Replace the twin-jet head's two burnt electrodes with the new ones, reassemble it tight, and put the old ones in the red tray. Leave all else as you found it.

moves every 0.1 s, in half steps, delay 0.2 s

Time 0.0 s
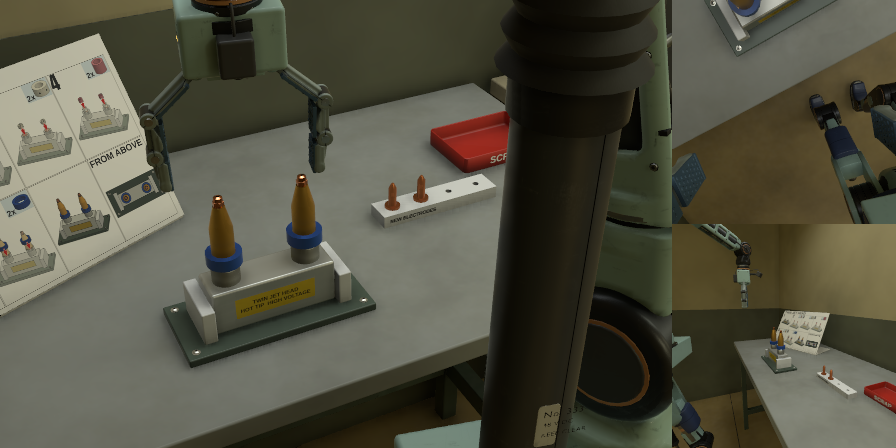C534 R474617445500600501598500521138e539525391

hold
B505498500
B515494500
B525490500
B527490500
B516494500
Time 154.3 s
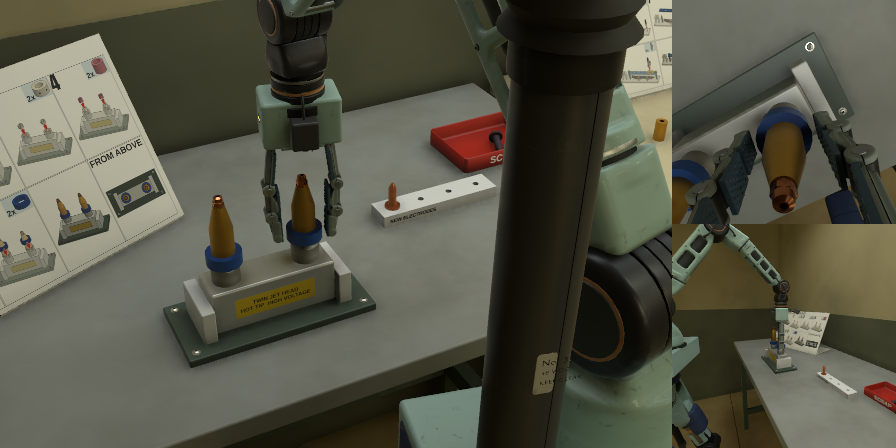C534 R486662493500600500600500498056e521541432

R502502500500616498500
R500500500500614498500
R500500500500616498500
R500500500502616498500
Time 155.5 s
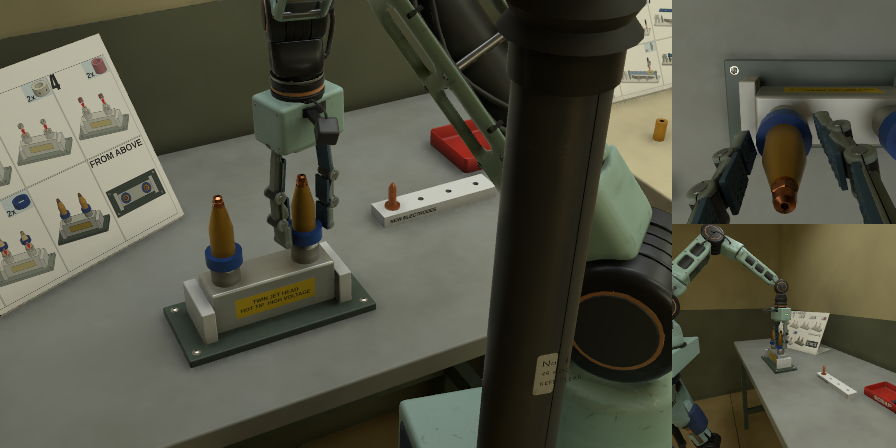C534 R486662493500600500413500450053e501547420

hold
hold
hold
R500500500500492500500
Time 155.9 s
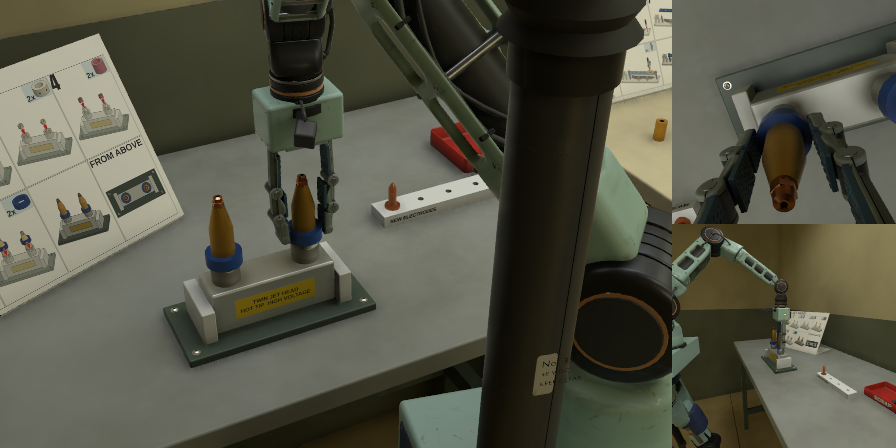C534 R486662493500600500408500460045e501547420

R500500500500452500500
R500500500500408502500
R500500500500388502500
R500500498500384502500
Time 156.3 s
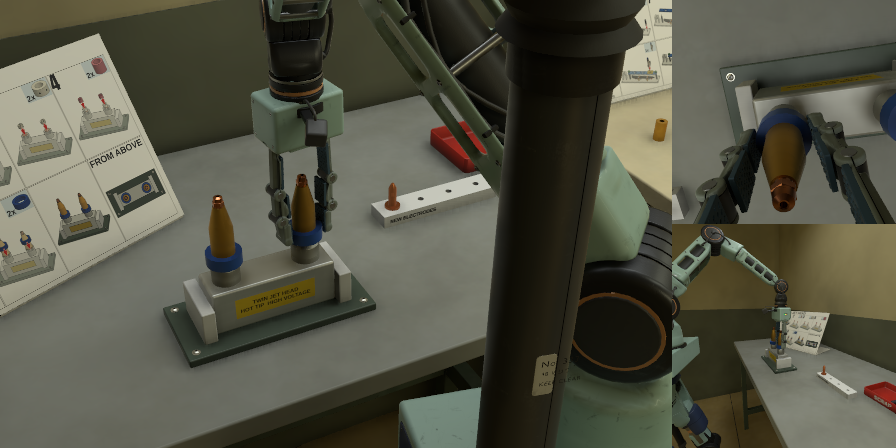C534 R486662493500600500428500431045e504545421

R500500498498384502500
R500500498498384502500
R500500498498382502500
R500500498498382502500
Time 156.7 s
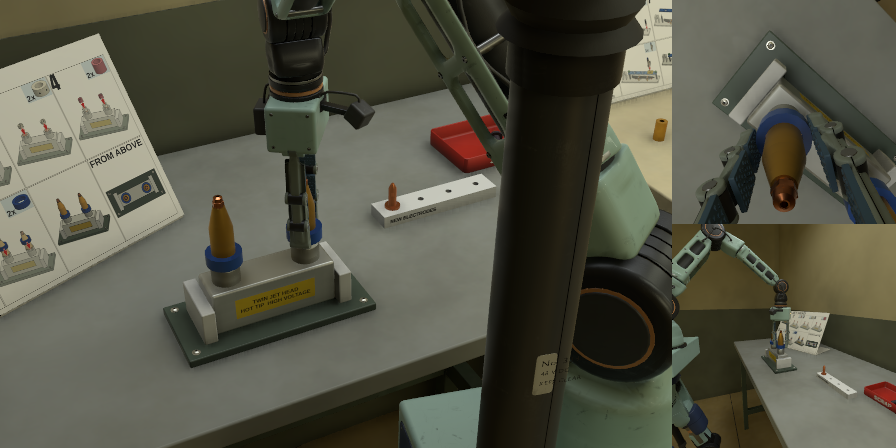C534 R486662493500600501506501400045e510543425

R500500498498386502500
R500498498498386500500
R500498498498382500500
R500498498498384500500
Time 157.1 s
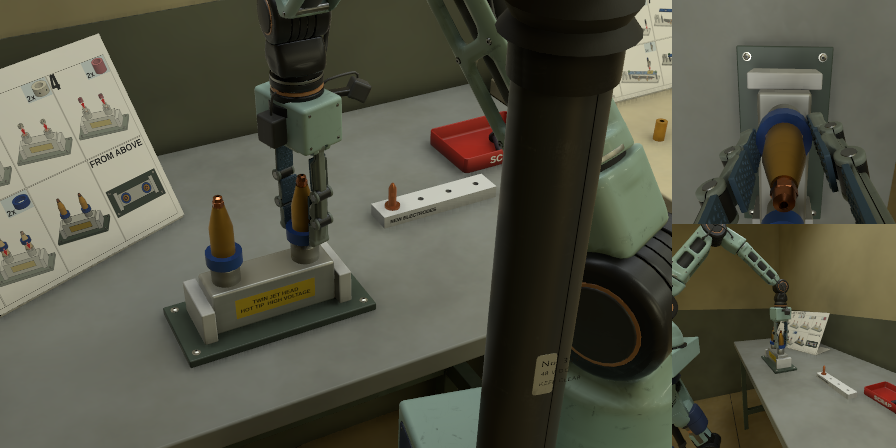C534 R486662493500600501581500441045e517541428

R500498498496384500500
R500498498496384500500
R500498498498386500500
R500498498500382500500
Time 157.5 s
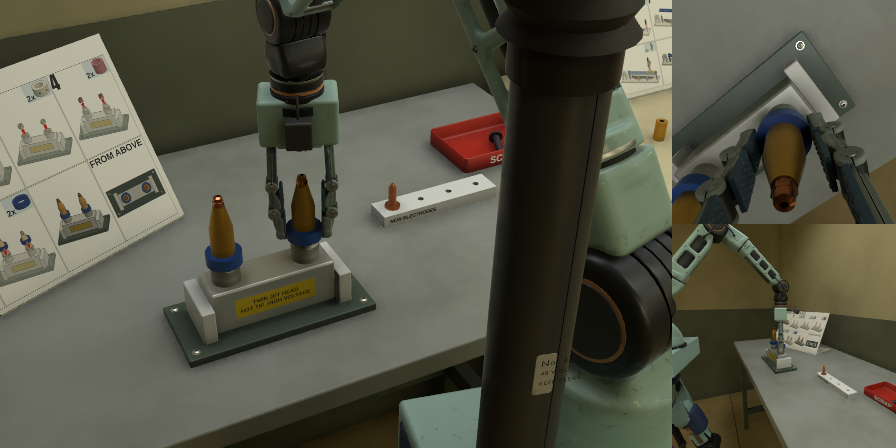C534 R486662493500600501597500523045e523540433

R500496498498386502500
R500496498498386502500
R500496498500384502500
R500496498500384502500e521500513
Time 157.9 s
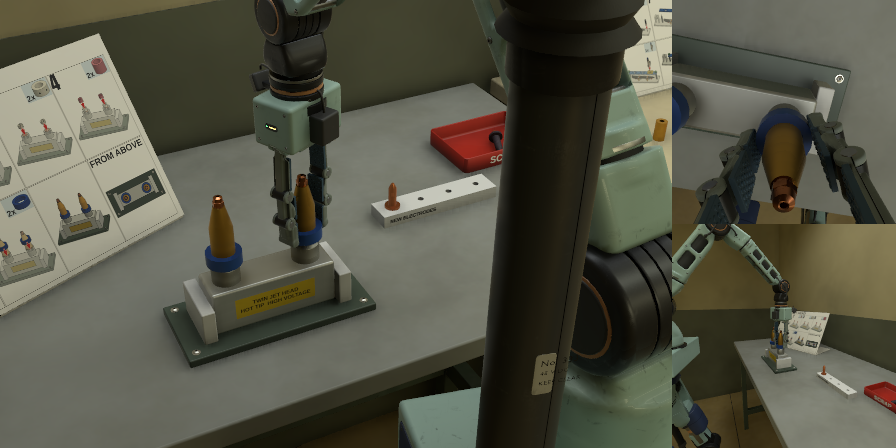C534 R486662493500600500544499590045e528540436

R500496498498386502500
R500496498498384502500
R500494498498382502500
R500494498498386502500
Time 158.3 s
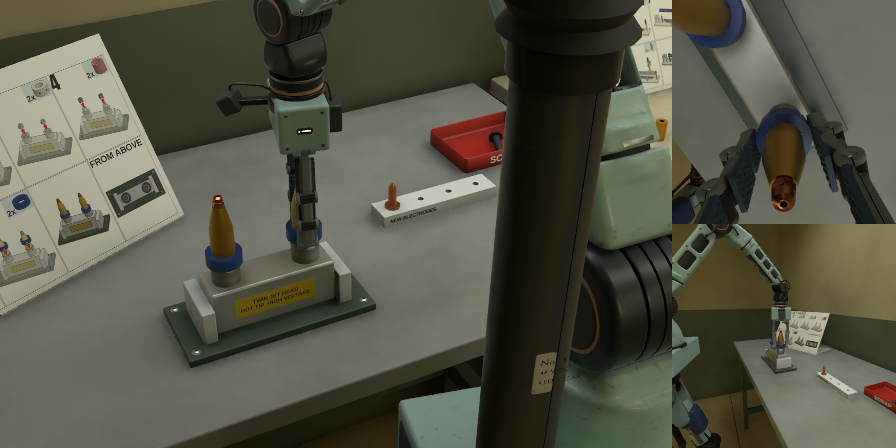C534 R486662493500600501459499591045e533541440

R500494500498386502500
R500494500498386502500
R500494500500382502500
R500492500500382502500
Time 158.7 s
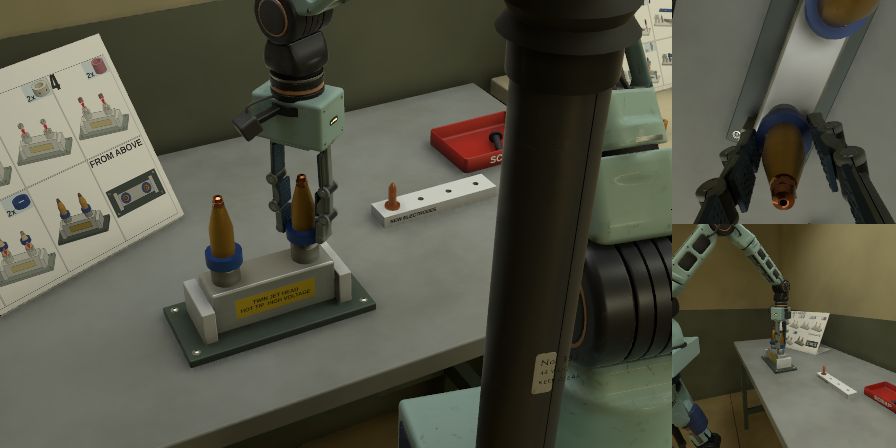C534 R486662493500600500404500528045e539543444

R498492500500384502500
R500492498500394502500
R500498500500434502500
R500498500500478500500
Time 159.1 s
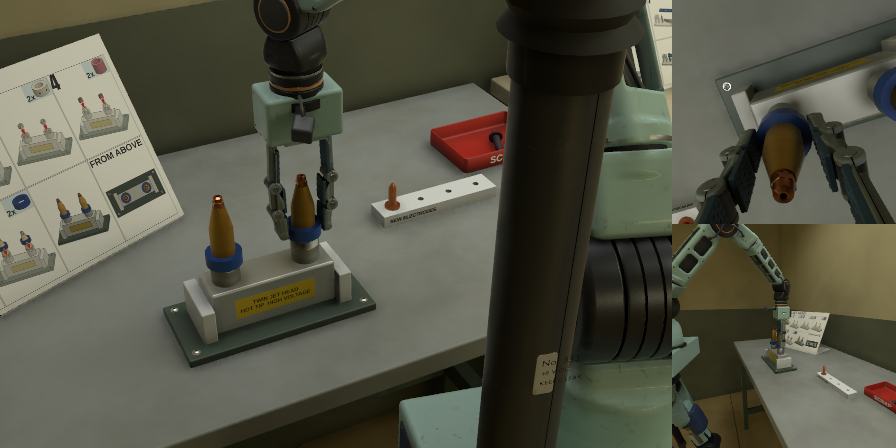C534 R486660493500600500416500445045e546545448

R500498500500496500500
hold
R502500500
hold
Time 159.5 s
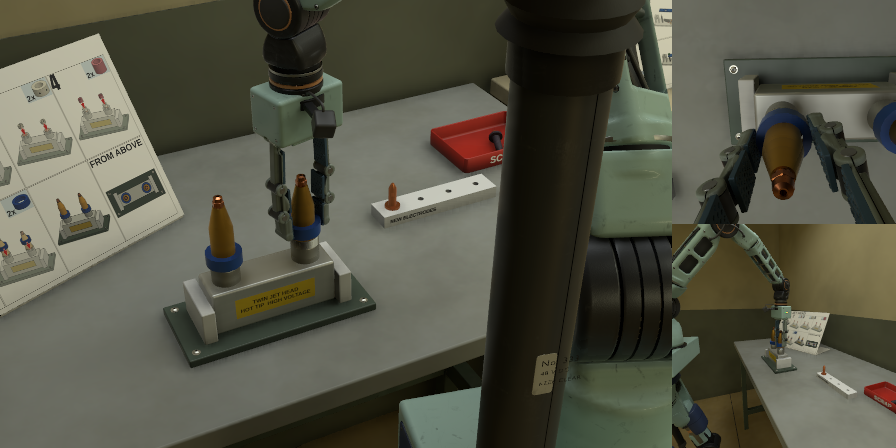C534 R486660493500600500423500437045e547545449

hold
hold
R500480500
R500456500
R500438500
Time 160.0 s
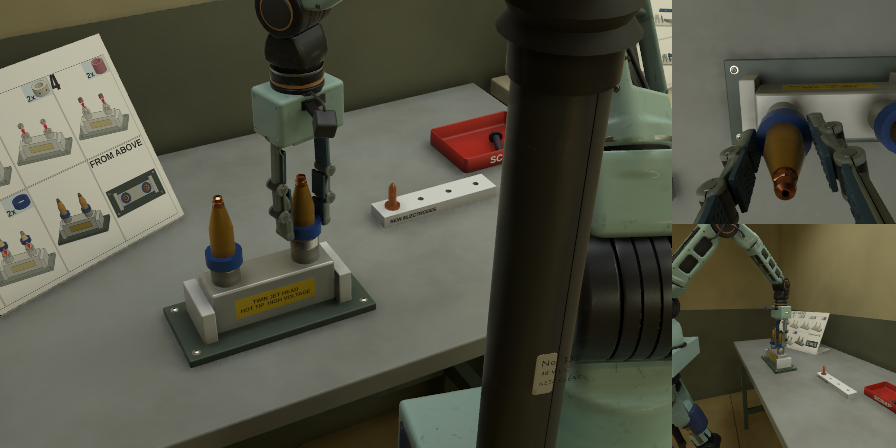C534 R486660493500600500422500437045e547545448

R498426500498502500500
R500420502498510500500
R502418508500524500500
R509432528500556498500
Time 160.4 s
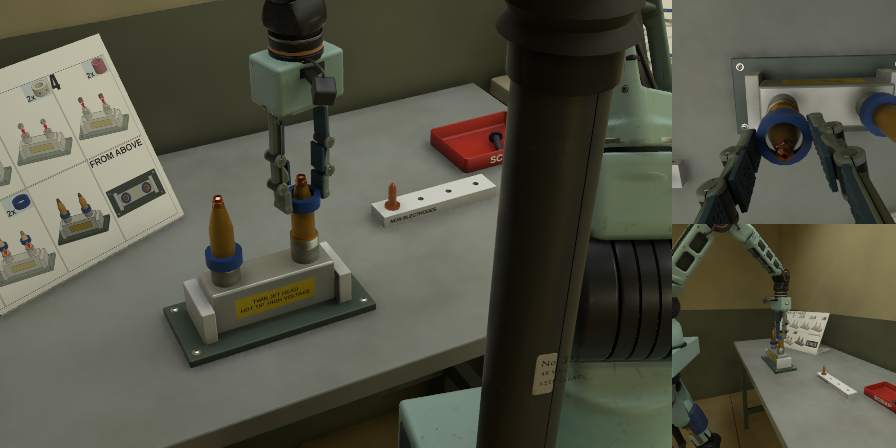C534 R486646493500600500421500438045e549540442

R518454553498588498500
R521484569498602498500
R525508575500606498500
R521530571500606498500
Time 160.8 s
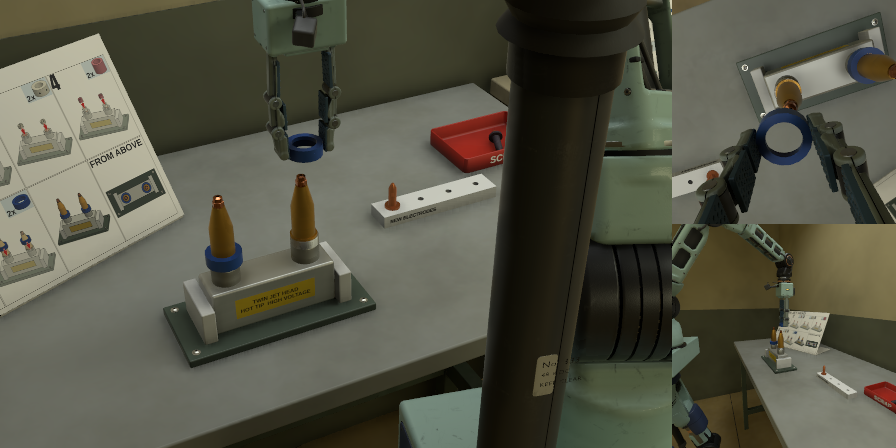C534 R489633501500600500402500482045e547540442

R519546563502604498500
R518560553502604498500
R514566543502604498500
R513572537502606498500
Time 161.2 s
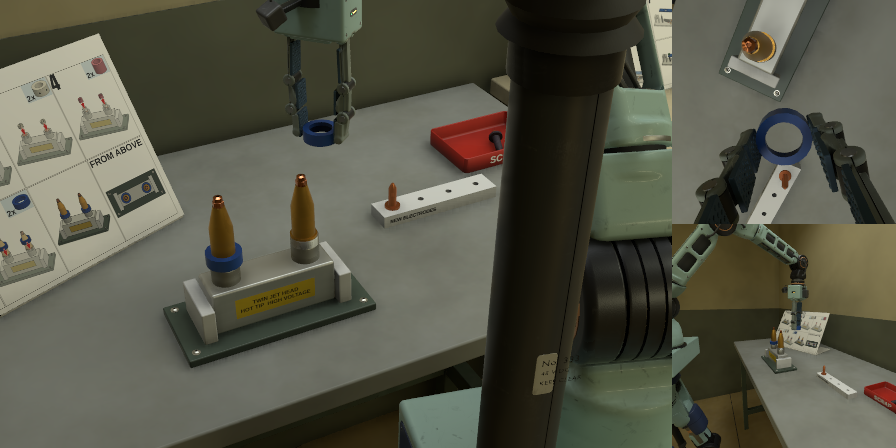C534 R493640515500600499418501558045e542546449

R509576528502604500500
R507578522502604500500
R507580516500606498500
R506582512500606498500
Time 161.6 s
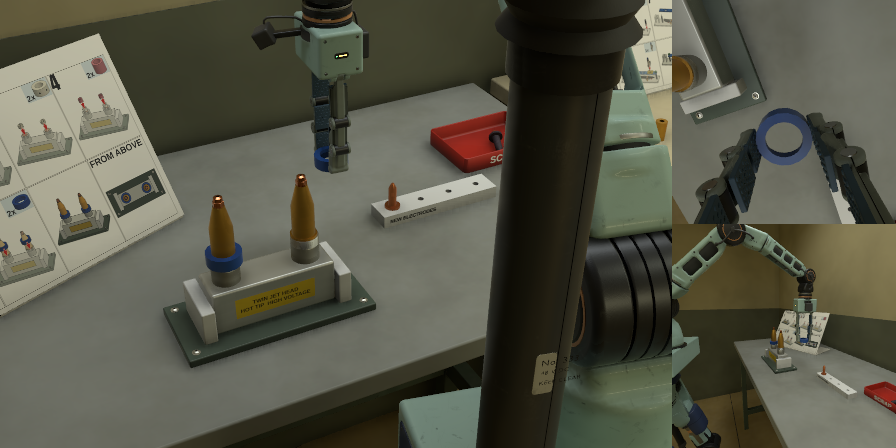C534 R496656523500600500483500599045e536553454

R504582510502606498500
R502580506502604498500
R502574504500598498500
R502556502500574500500
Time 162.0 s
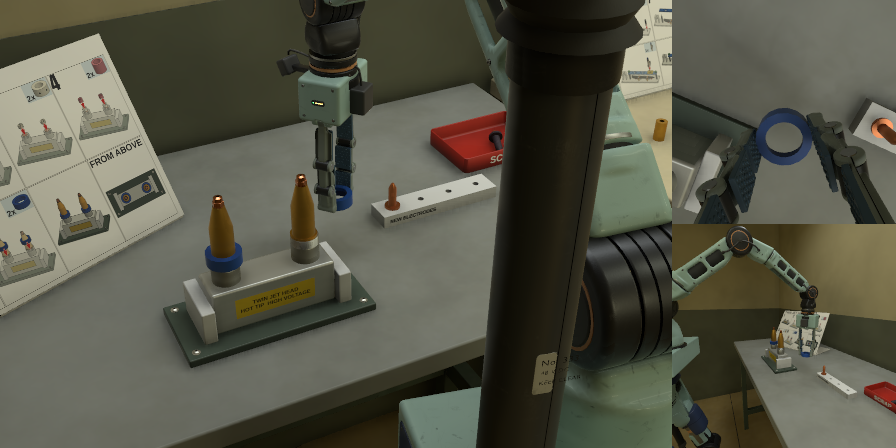C534 R497674526500600500559500580045e528561458

R500536500502548500500
R502518500502524500500
R500504500
hold
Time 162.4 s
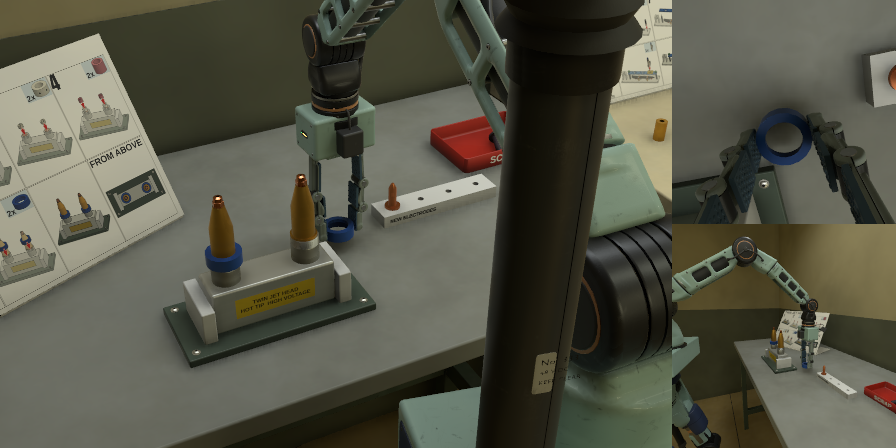C534 R497685526500600500590500543045e524565460

hold
R500510500
R500520500
R500522500
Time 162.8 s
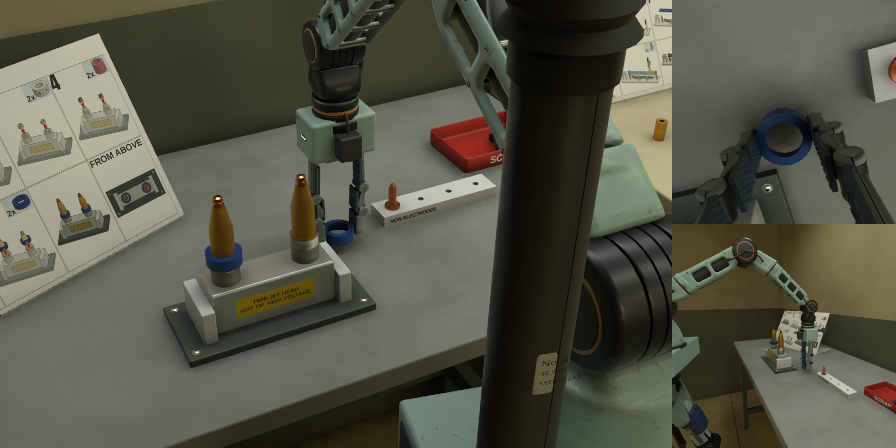C534 R497685526500600500591500542045e524565460

R500514500500500500515
R500508500
hold
R500500500
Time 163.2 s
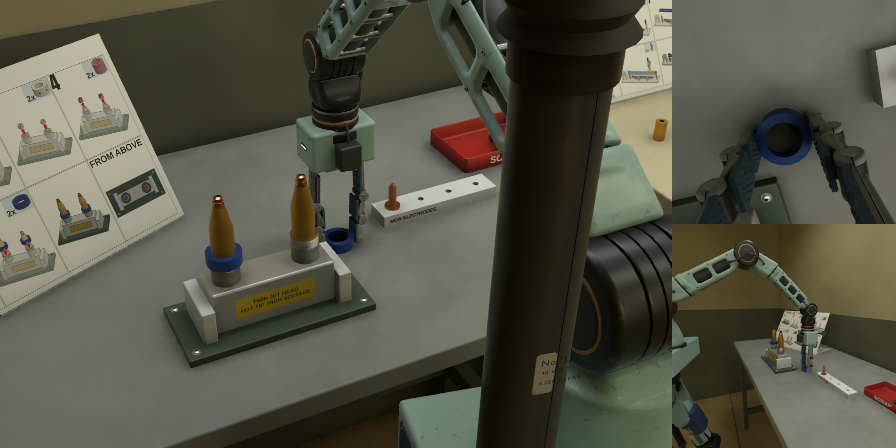C534 R497689526500600500591500542050e523567461

hold
hold
hold
R500478500500500500488
R496454498
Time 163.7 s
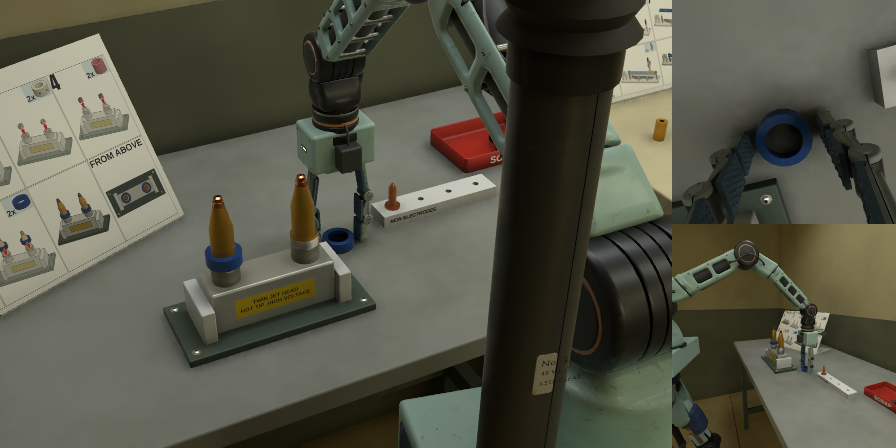C534 R497689526500600500591500542060e523567461

R484428489
R471414481
R463408470
R460412462
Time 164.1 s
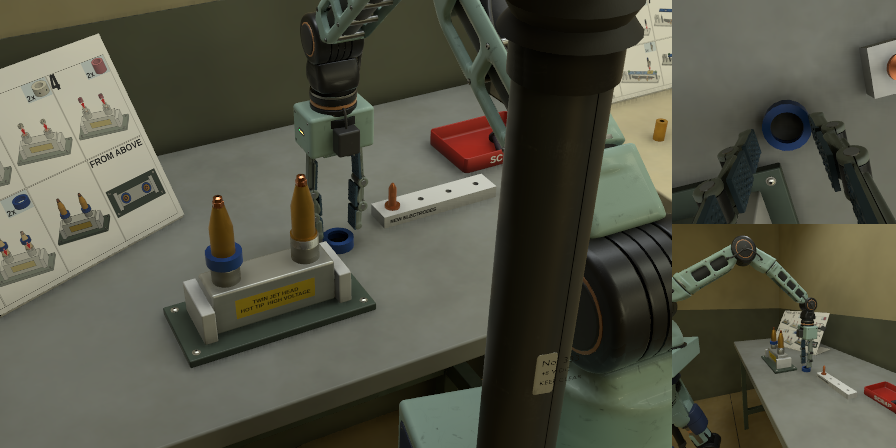C534 R495677525500600501591500542048e524559455

R462414456
R466416447
R474418439
R483420435
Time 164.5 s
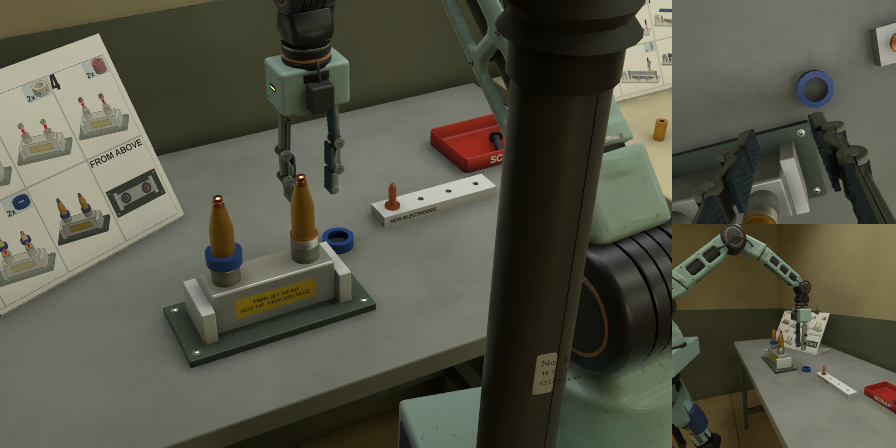C534 R486658516500600501591500542048e523548444

R495426430
R505434428
R513454436
R516478455
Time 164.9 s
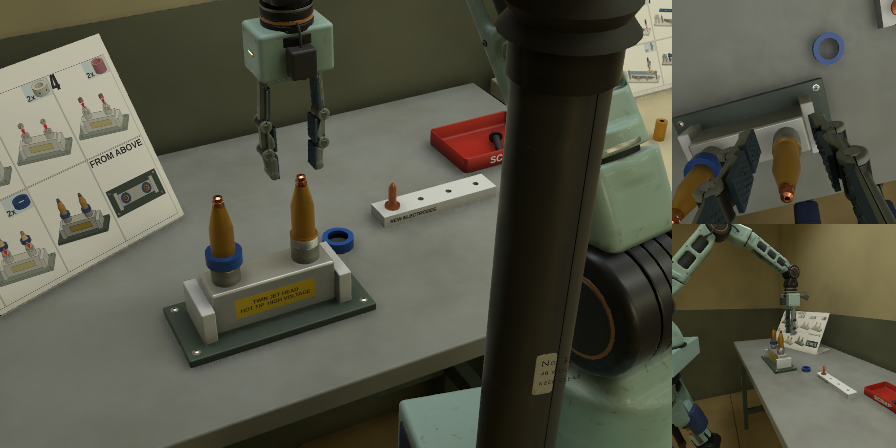C534 R484641501500600501591500542048e528537430

R509494478
R502498494
hold
R500502500
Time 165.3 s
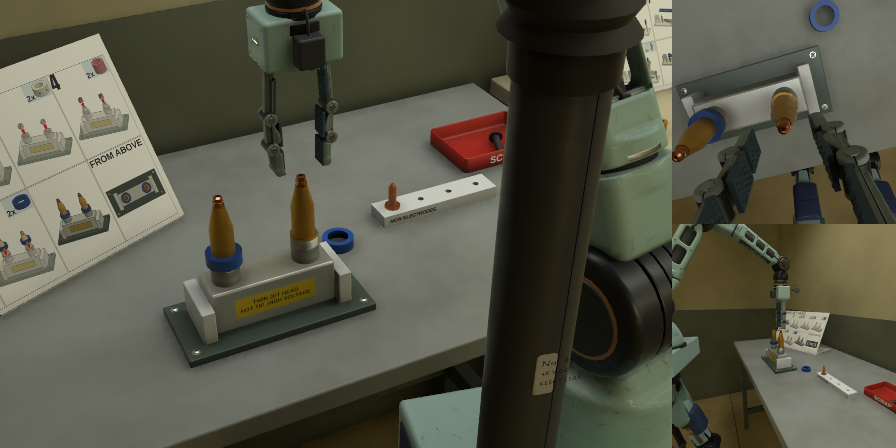C534 R486637493500600501591500542048e531533425

R500504500
R500518500
R500536500
R502556500
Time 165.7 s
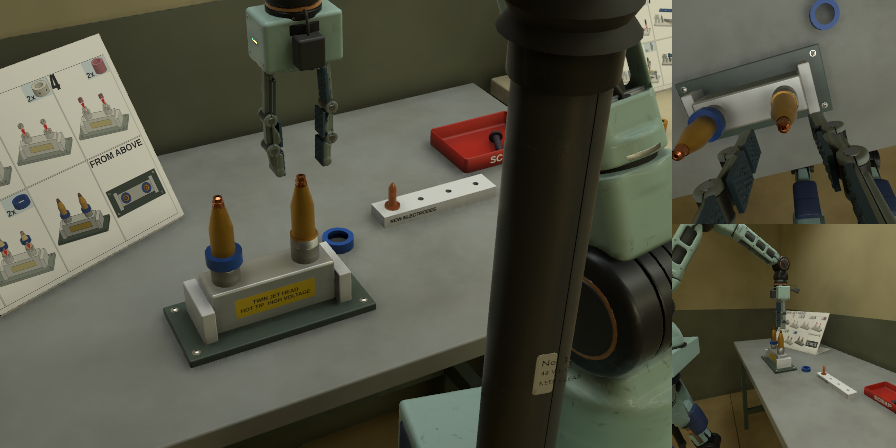C534 R486638493500600500591500542048e530534426

R500570502
R500574500
R500564500
R502546498
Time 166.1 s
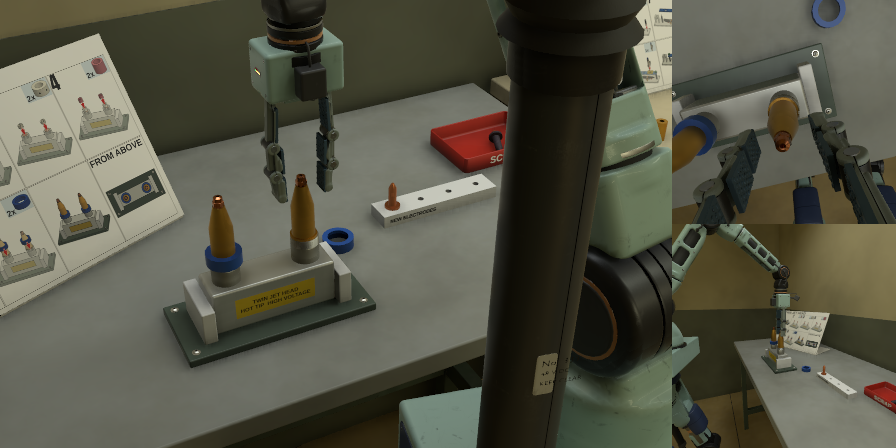C534 R486650493500600500591500542048e527537431

R500526500
hold
hold
R500500500500500500472
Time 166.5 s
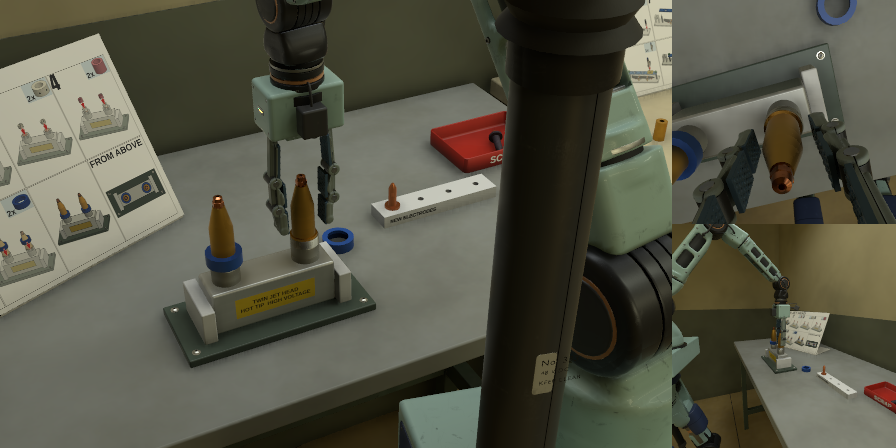C534 R486659493500600500591500542048e526539433

hold
hold
hold
hold
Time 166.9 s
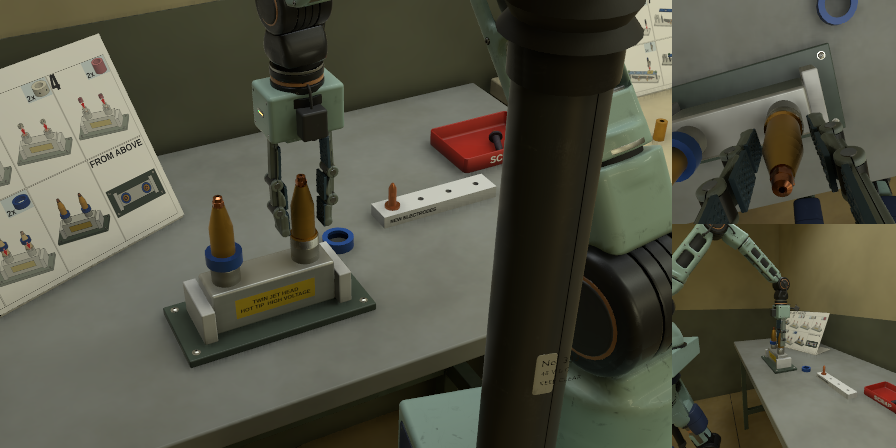C534 R486659493500600500591500542034e526539433

hold
hold
hold
R500482500
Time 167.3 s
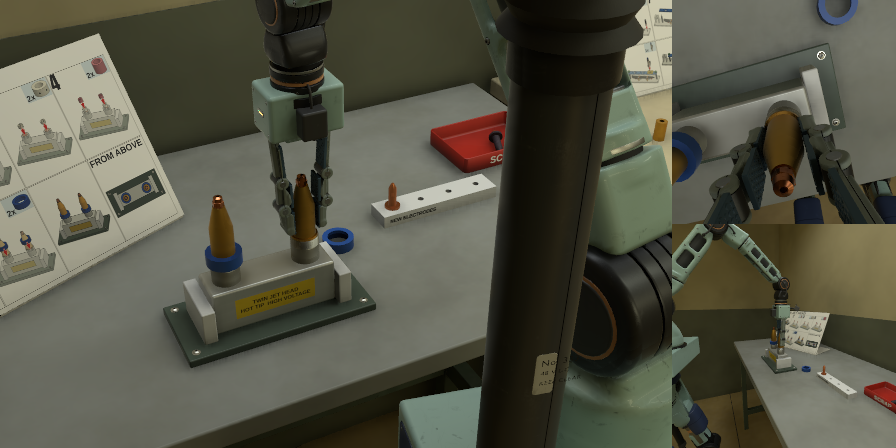C534 R486659493500600500591500542030e526539433

R500462500
R502438500
R508428504
R529446517
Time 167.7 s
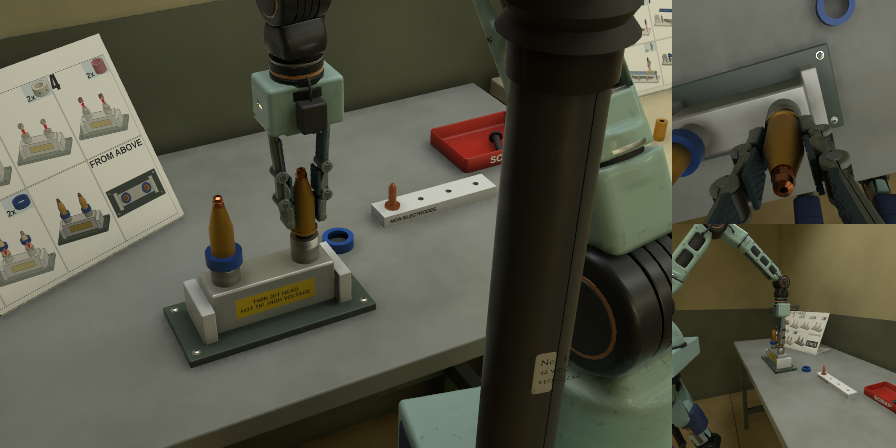C534 R486654493500600500591500542030e528537430

R557472530
R576504543
R586530548e515510525
R580556541
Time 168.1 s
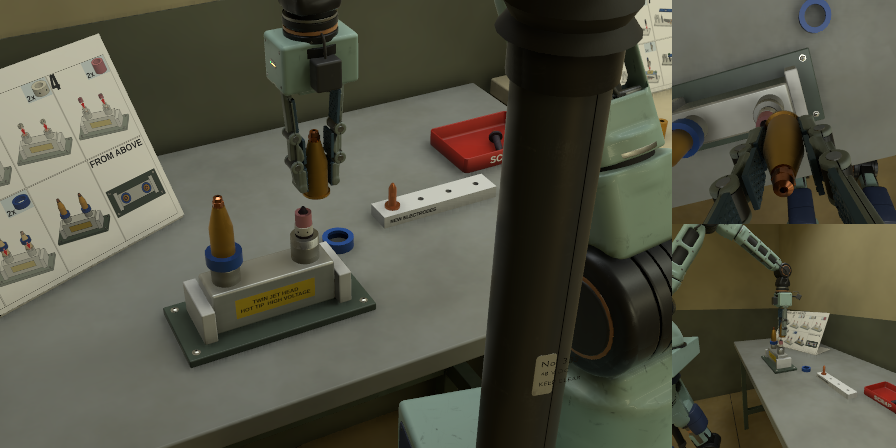C534 R495644498500600500591500542030e533535430

R572572539
R557582530
R547594524
R531598515
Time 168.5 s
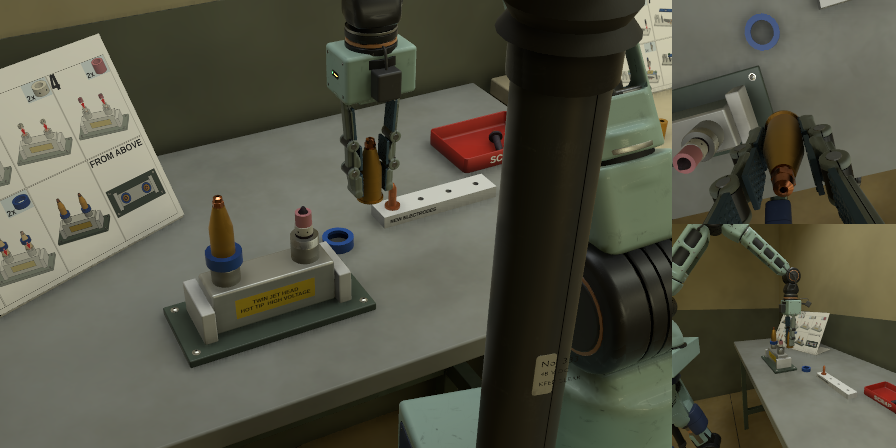C534 R512657507500600500591500542030e535541439

R522596509
R510574504
R504548500
R500522498
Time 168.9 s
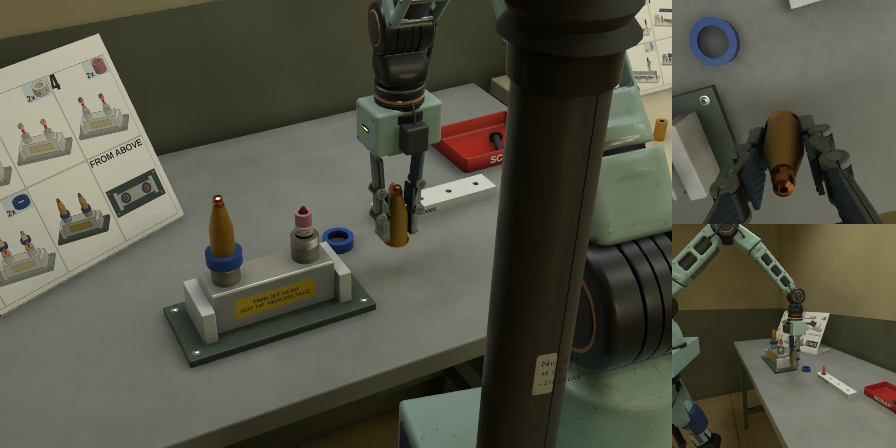C534 R518678510500600499591500542030e534549450

hold
hold
hold
R500510500
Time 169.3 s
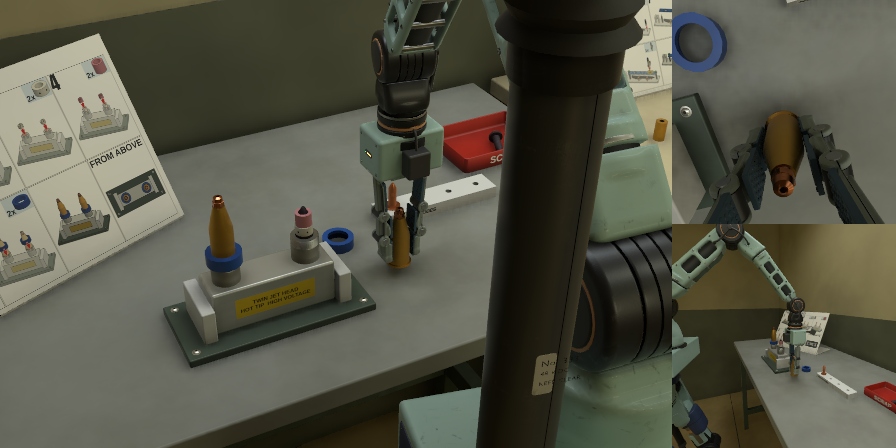C534 R518683510500600500591500542030e533550451

R500520500
R500520500
R500514500500500500518
R500506500
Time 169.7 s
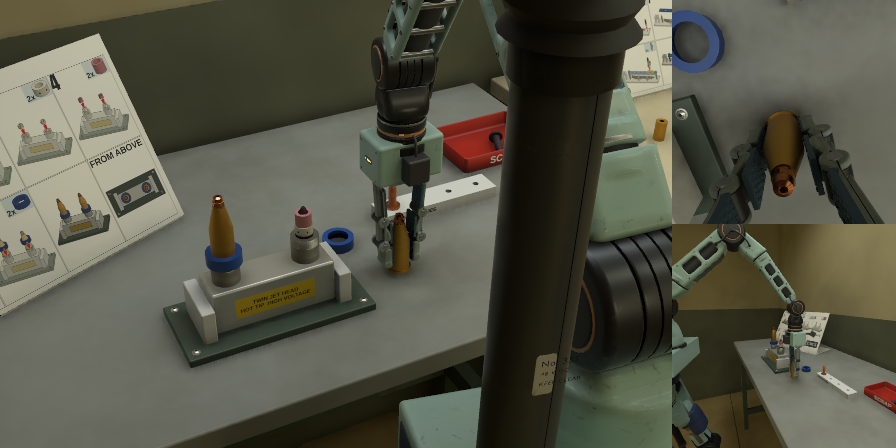C534 R518686510500600500591500542030e533552453

hold
hold
hold
hold
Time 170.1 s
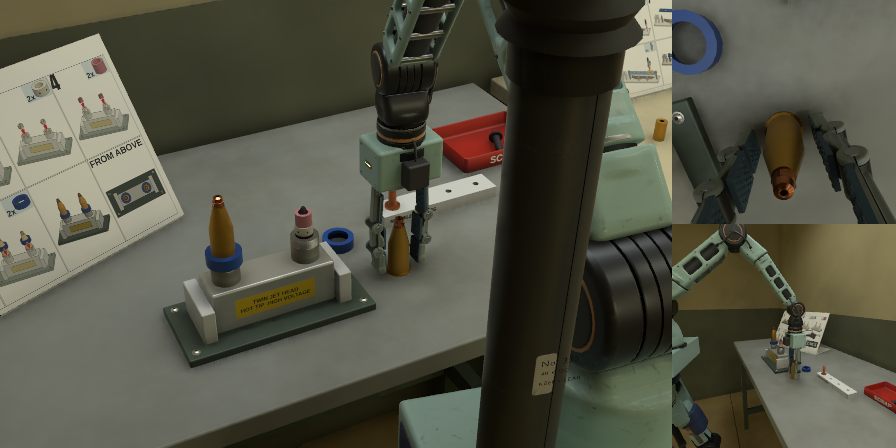C534 R518687510500600500591500542048e533553453

R500478500
R500450500
R500420500
R498404500500500500490
R490394498
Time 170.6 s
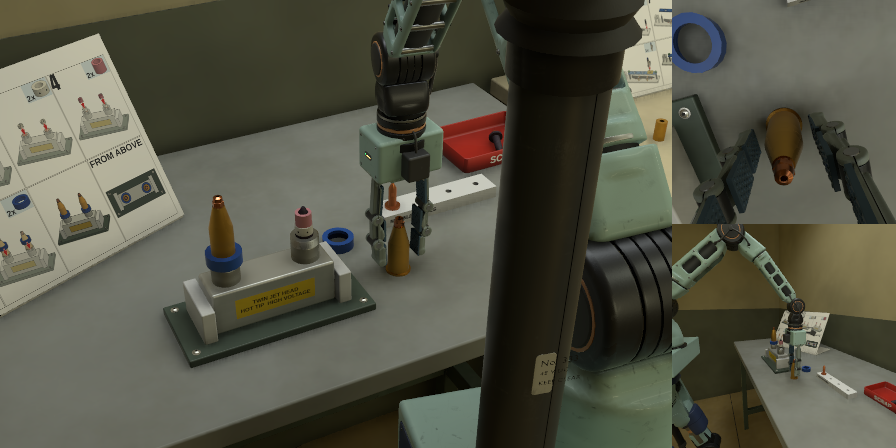C534 R518680510500600500591500542048e534548448

R480398489
R461408480
R439424469
R422438459
